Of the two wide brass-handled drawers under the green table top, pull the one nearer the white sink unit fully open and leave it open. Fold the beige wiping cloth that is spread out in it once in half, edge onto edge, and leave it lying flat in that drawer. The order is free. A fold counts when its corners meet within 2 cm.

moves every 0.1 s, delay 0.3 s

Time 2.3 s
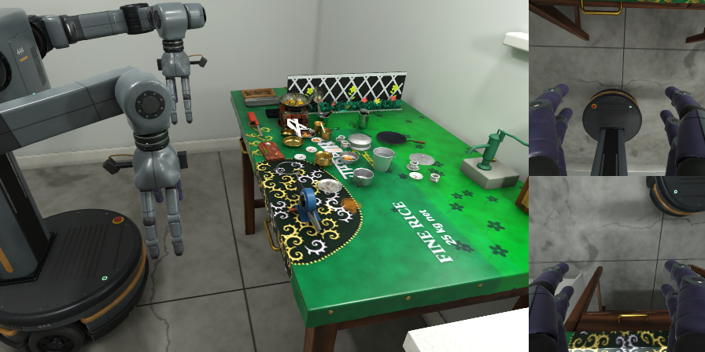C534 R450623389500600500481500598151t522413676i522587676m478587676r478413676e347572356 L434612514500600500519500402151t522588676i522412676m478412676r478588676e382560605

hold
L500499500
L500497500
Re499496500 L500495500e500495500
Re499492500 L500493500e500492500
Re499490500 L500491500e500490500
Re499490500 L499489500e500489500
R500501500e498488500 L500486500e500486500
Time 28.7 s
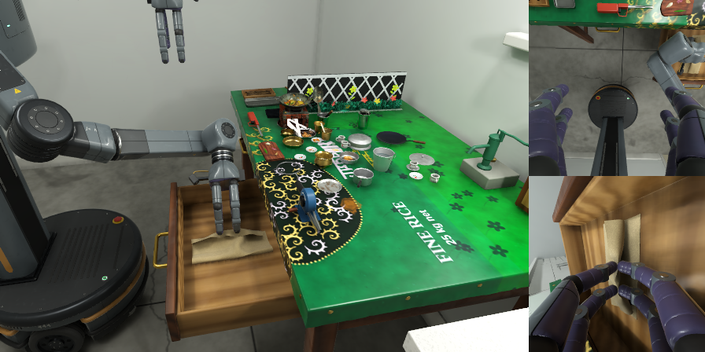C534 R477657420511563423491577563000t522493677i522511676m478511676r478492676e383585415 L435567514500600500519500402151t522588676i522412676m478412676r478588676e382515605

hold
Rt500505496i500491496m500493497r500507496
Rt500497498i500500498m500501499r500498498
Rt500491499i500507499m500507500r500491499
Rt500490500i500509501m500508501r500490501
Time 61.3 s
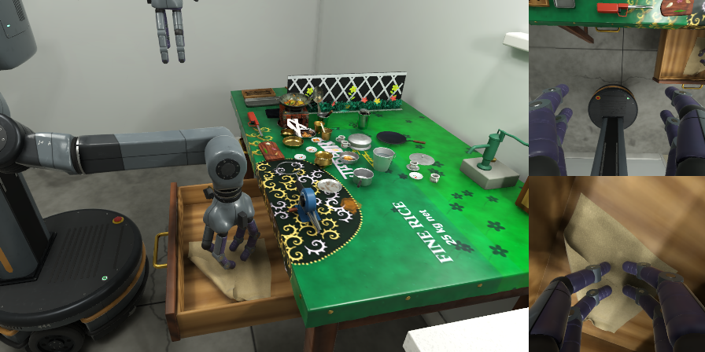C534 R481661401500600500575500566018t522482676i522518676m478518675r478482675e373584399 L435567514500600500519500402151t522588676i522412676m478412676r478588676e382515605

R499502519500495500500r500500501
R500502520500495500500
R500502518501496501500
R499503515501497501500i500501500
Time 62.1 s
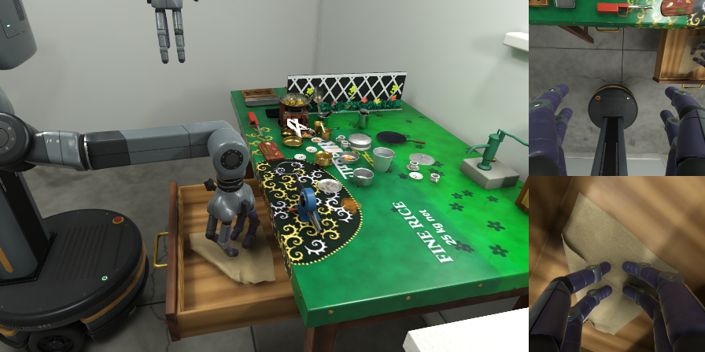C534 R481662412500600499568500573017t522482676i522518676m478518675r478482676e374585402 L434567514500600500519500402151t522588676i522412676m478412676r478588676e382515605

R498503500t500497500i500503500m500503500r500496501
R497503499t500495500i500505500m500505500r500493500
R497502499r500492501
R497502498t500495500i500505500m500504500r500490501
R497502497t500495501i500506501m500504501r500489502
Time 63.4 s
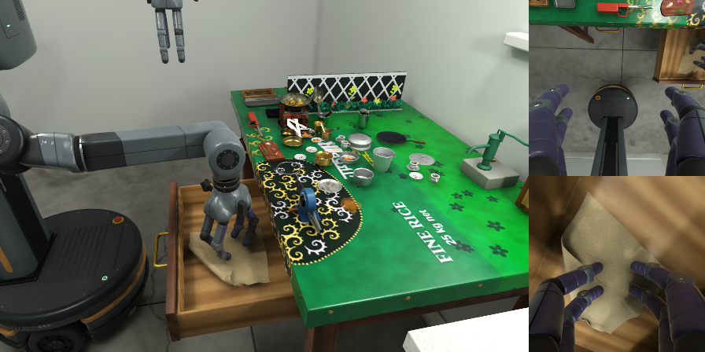C534 R479662411500600500568500574045t522469676i522533676m478530676r478466675e372586401 L434567514500600500519500402151t522588676i522412676m478412676r478588676e382515605

R497502497t500496500i500504500m500505500r500491501
R497503497t500497500i500500501r500493501
R497503497t500495500i500502500m500505500r500492500
R497502497i500501500r500493501
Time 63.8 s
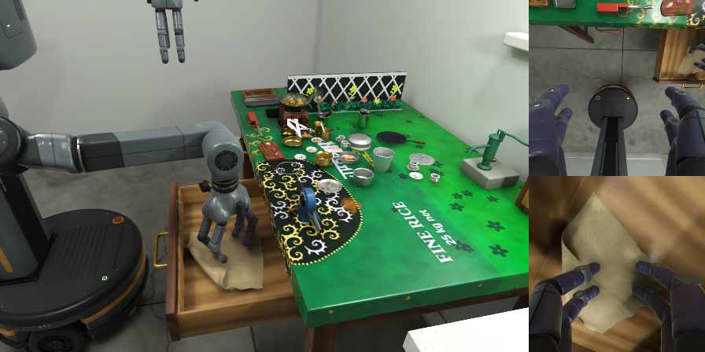C534 R478662410500600499568500574056t522464676i522540676m478536676r478459676e371586400 L434567514500600500519500402151t522588676i522412676m478412676r478588676e382515605

Ri500501500
R498502498r500497501
Rr500498501
hold
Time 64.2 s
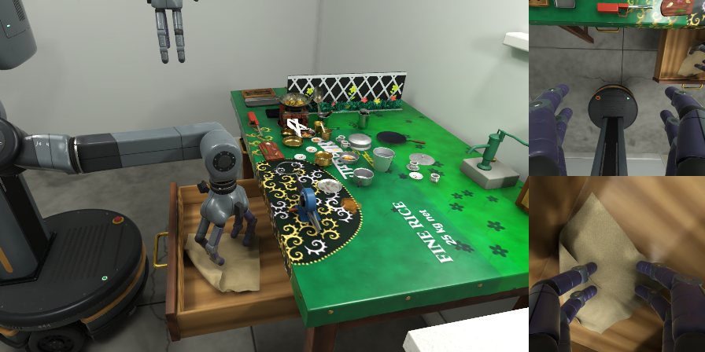C534 R477662409500600499568500574062t522460676i522541676m478540676r478455676e370586400 L434567514500600500519500402151t522588676i522412676m478412676r478588676e382515605

Rr500499500
R500503500r500500501
R502503502501499500500i500501501r500500501
R505502504501497500500r500501501
R508503507501494500500r500503500
R509503509501492500500i500502500r500504500
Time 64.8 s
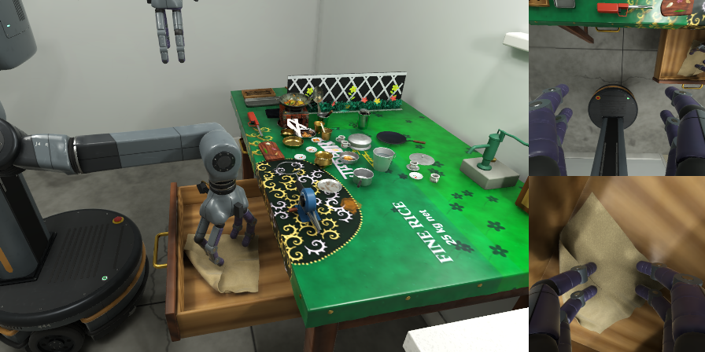C534 R477662409500600499568500574063t522459676i522541676m478541676r478455676e370586399 L434567514500600500519500402151t522588676i522412676m478412676r478588676e382515605

R509503510501490500500r500504500
R508503510500488500500r500504500
R507503509500487500500r500504500
R505503507501487500500r500504500
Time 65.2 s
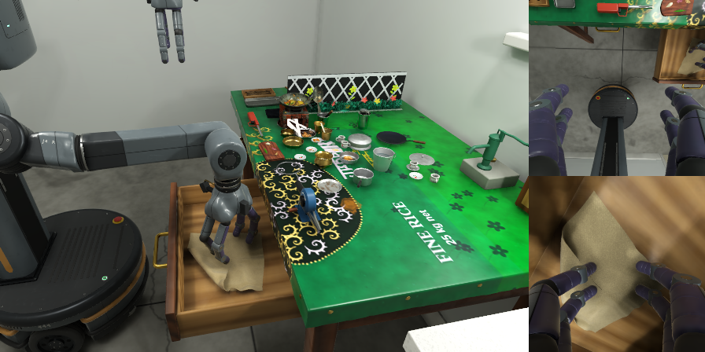C534 R480661411500600500563500578062t522459676i522540676m478541676r478455676e373585401 L434567514500600500519500402151t522588676i522412676m478412676r478588676e382515605

R503503506501488500500
R502502505500490500500
R501497503i500502500
R500491501501497500500t500504500i500497500m500496500r500505500
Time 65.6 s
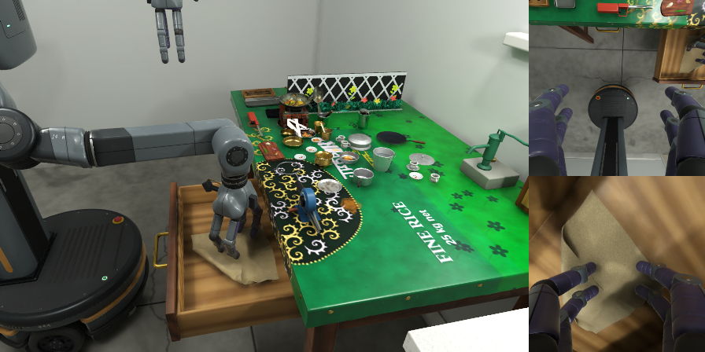C534 R483662415500600500546501589063t522459676i522541676m478541676r478458676e377584403 L434567514500600500519500402151t522588676i522412676m478412676r478588676e382515605

R498483499501493500500t500505500i500495500m500495500r500505500
R495478499500488500500t500505500
R494481499500485500500t500503500i500495500m500496500
R496487498500483500500t500512497i500483496m500483496r500518496
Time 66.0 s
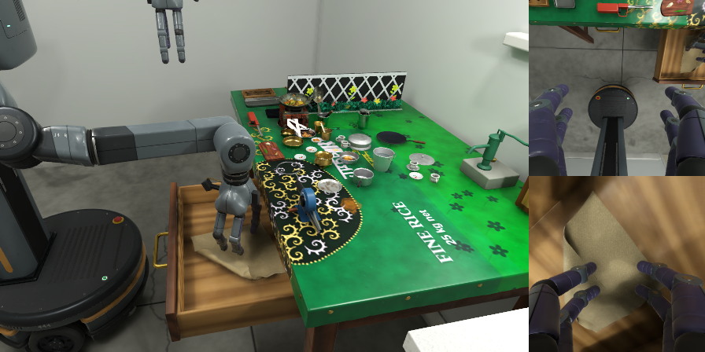C534 R484660416500600500538500593063t522460676i522542676m478540676r478461676e377583402 L435567514500600500519500402151t522588676i522412676m478412676r478588676e382515605

R498490499500482500500t500501500i500498500m500499500r500501500
R498491499500482500500m500503501
R498492498501482501500
R498493498501482501500
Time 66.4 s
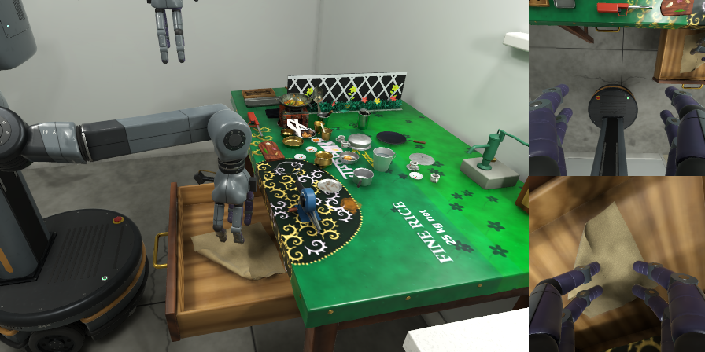C534 R482652416500600500517500599046t522468675i522532675m478532675r478469675e375581397 L434566514500600500519500402151t522588676i522412676m478412676r478588676e382515605

R498493499500482500500
R498493499500482500500r500499500
R498494498500483500500
R499493498500483500500
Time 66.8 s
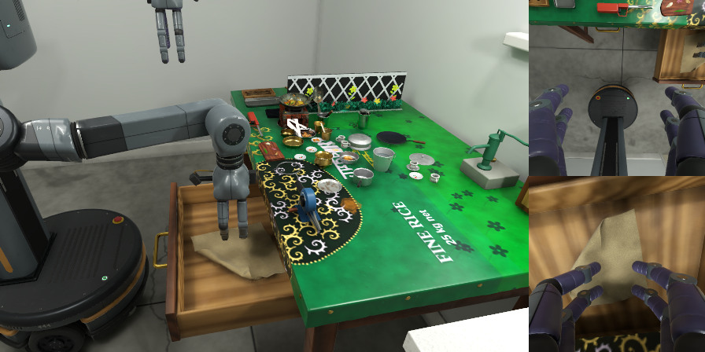C534 R481649415500600500489500599050t522466676i522534676m478534676r478466676e375578394 L434567514500600500519500402151t522588676i522412676m478412676r478588676e382515605

R499494499500482500500
R499494499500482500500
R498494498500482500500
R498493498500482500500
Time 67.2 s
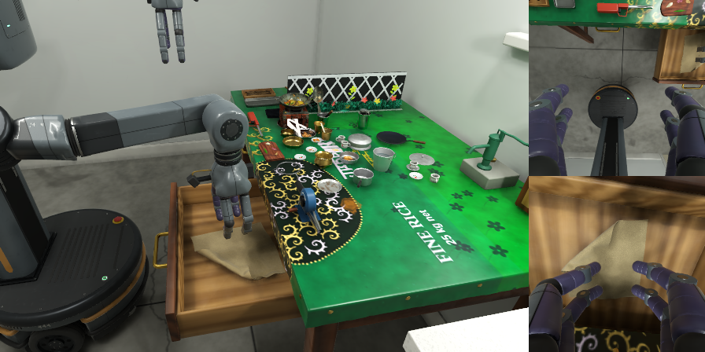C534 R480646414500600500463500593050t522466676i522535676m478534676r478466676e375576390 L435567514500600500519500402151t522588676i522412676m478412676r478588676e382515605

R498494499500483500500
R498494499500484500500
R498495499500486501500
R499496499500489501500
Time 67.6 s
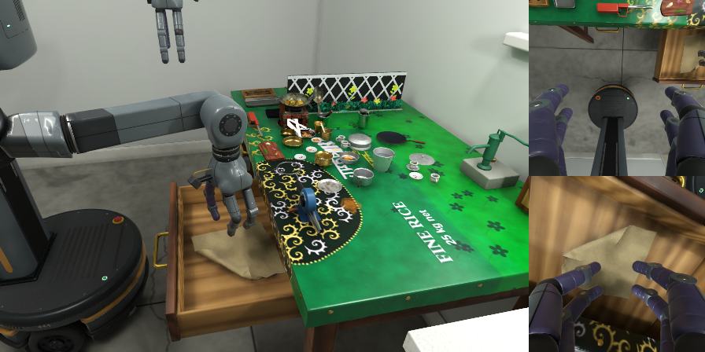C534 R480643414500600500439501579050t522466676i522535676m478534676r478466676e374573387 L435567514500600500519500402151t522588676i522412676m478412676r478588676e382515605

R500498499500494500500
hold
hold
R504511495500500500500t500504500i500496500m500496500r500504500
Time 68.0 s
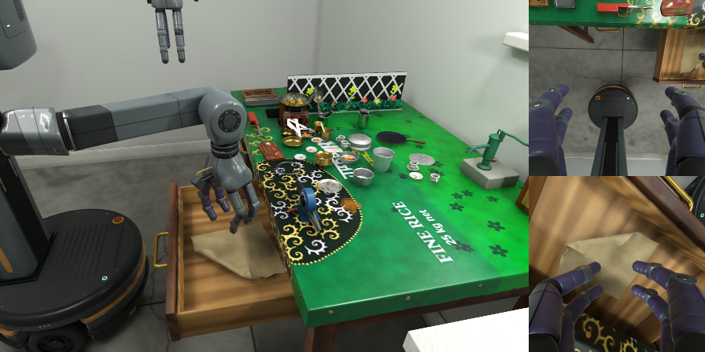C534 R479641413500600500423500564050t522466676i522535676m478534676r478466676e375571385 L435567514500600500519500402151t522588676i522412676m478412676r478588676e382515605

R509522490500499500500t500505500i500495500m500495500r500505500
R512531487500498500500t500504499i500494499m500494499r500506499
R513533485500498500500t500513496i500480494m500481494r500519494
R509531489t500504499i500493498m500494498r500507498
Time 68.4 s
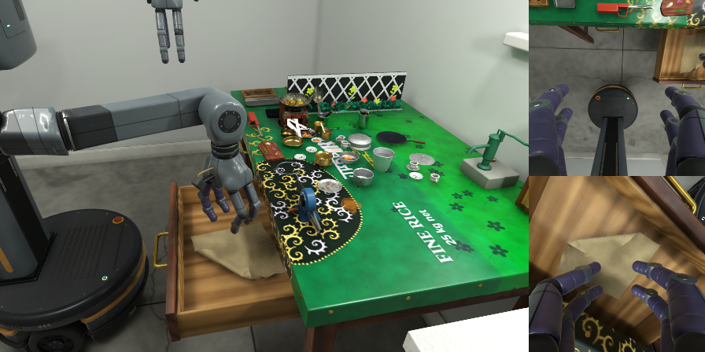C534 R480643412500600500422500563048t522466676i522534676m478534676r478466676e375571386 L434567514500600500519500402151t522588676i522412676m478412676r478588676e382515605

R504525494500499499500t500497502i500505502m500505502r500496502
R501515496
R499507495i500507502r500493502
R497503491t500499500
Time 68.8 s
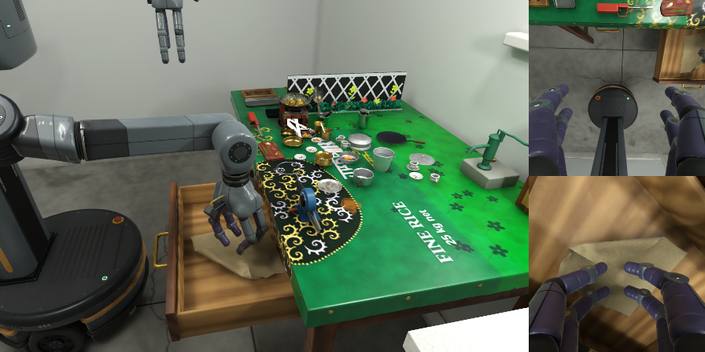C534 R484655407499600500421499561025t522477673i522521673m478521673r478479673e379573392 L435567514500600500519500402151t522588676i522412676m478412676r478588676e382515605

R495501487
R495499486
R495500485
R495500483
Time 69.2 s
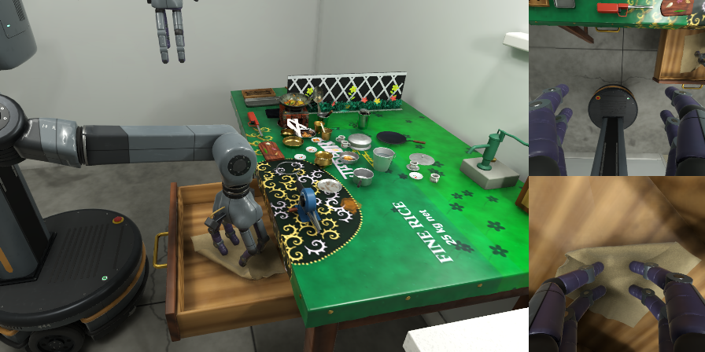C534 R484661404500600500420500560040t522471676i522529676m478529676r478471676e379574392 L435567514500600500519500402151t522588676i522412676m478412676r478588676e382515605

R495500484
R494499484
R494500483
R495500484
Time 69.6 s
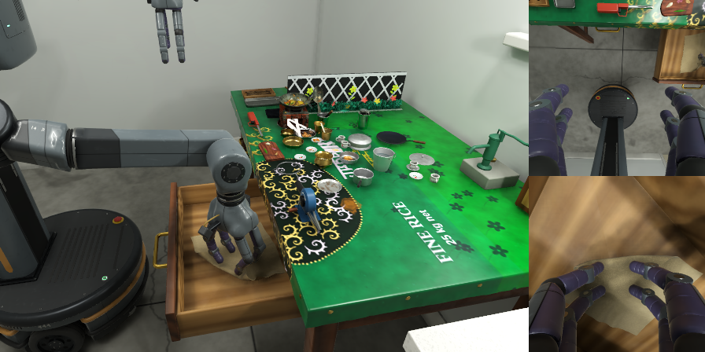C534 R482661397500600500420500560040t522471676i522530676m478530676r478470676e376573389 L435567514500600500519500402151t522588676i522412676m478412676r478588676e382515605

R495500484
R494499484
R494500484
R495500484
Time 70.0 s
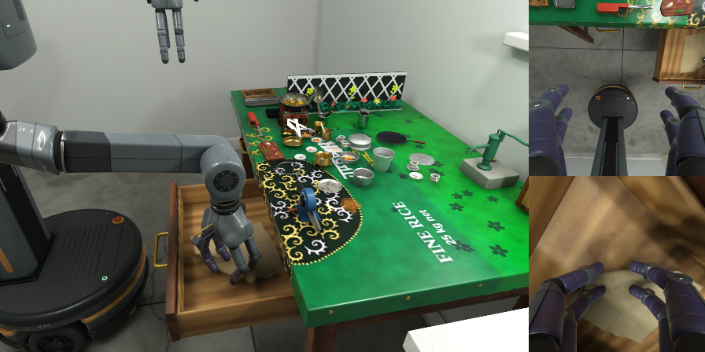C534 R480661390500600500420500560040t522471676i522530676m478530676r478470676e374571386 L435567514500600500519500402151t522588676i522412676m478412676r478588676e382515605

R495499485
R496499488
R497500490
R498500494
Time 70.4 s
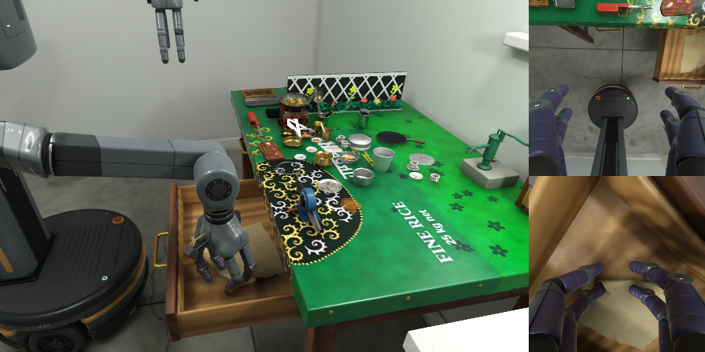C534 R477661383500600500420500560040t522471676i522530676m478530676r478470676e372570383 L435567514500600500519500402151t522588676i522412676m478412676r478588676e382515605

hold
hold
R500497498
R501492496t500504500i500496500m500496500r500504500
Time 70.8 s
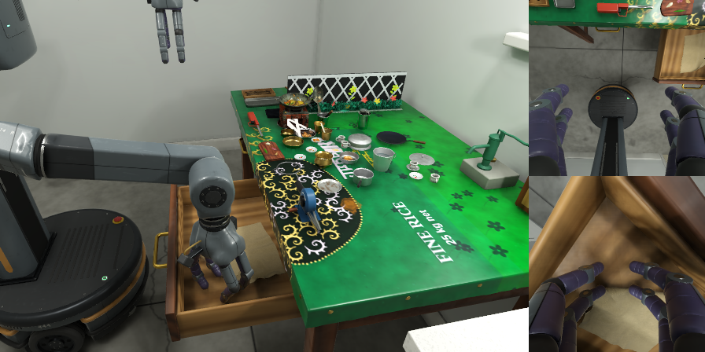C534 R476661379500600500420500560040t522471676i522530676m478530676r478470676e371569381 L435567514500600500519500402151t522588676i522412676m478412676r478588676e382515605

R501483497t500504499i500493498m500493498r500506498
R500475502500501500500t500515495i500478493m500478493r500522493
R501471514500506500500t500503499i500496499m500496499r500504499
R503472525500511500500t500511497i500486496m500486496r500514496
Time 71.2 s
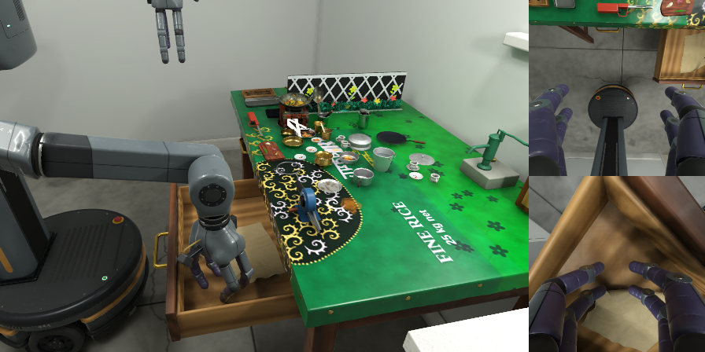C534 R476659378500600500420500560036t522473676i522528676m478528676r478472676e370568380 L435567514500600500519500402151t522588676i522412676m478412676r478588676e382515605

R505480533500513500500t500494503i500510504m500509504r500491504
R506487535500514501500i500509503m500509503
R506492532500513501500
R505494525501511500500
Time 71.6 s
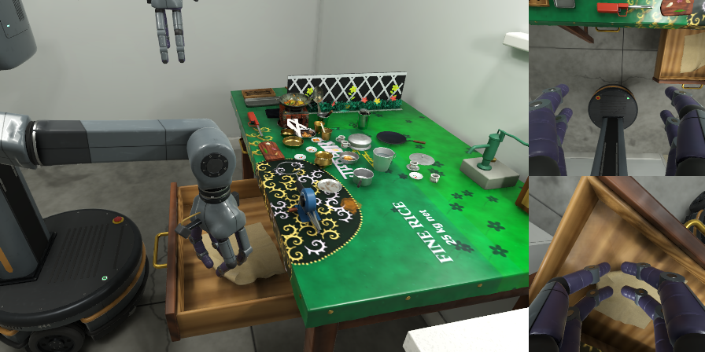C534 R477648383501600500426501567015t522481673i522516673m478516673r478484673e369566378 L434567514500600500519500402151t522588676i522412676m478412676r478588676e382515605

R502497514501506500500
R500499504500502500500
hold
hold
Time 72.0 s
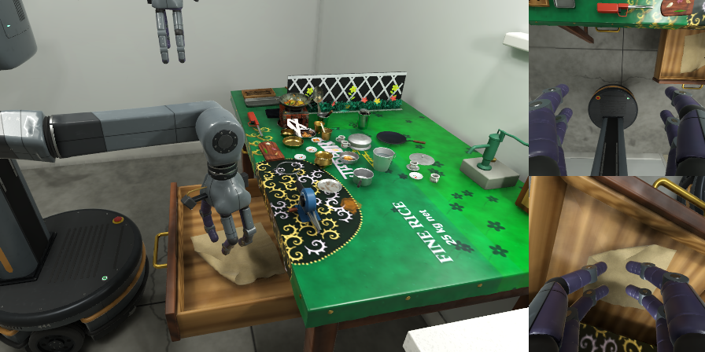C534 R479644397500600500441500581029t522476676i522524676m478524676r478476676e372568382 L435567514500600500519500402151t522588676i522412676m478412676r478588676e382515605

R504509503500497500500
R508519506500493500500
R511527508500491500500
R511530508500492500500
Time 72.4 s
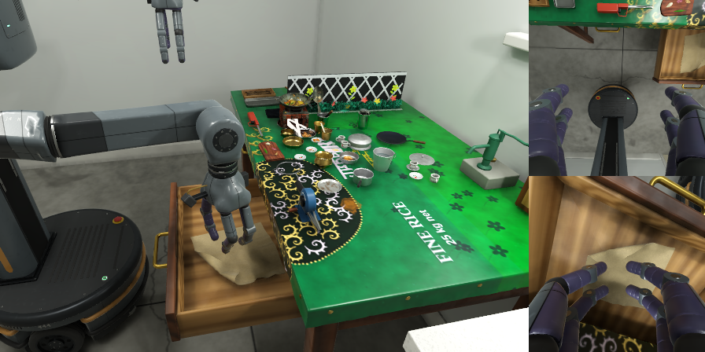C534 R480644398500600500441500581030t522476676i522524676m478524676r478476676e372569382 L435567514500600500519500402151t522588676i522412676m478412676r478588676e382515605

R508527506500494500500
R504521502
R500513498
R498506496
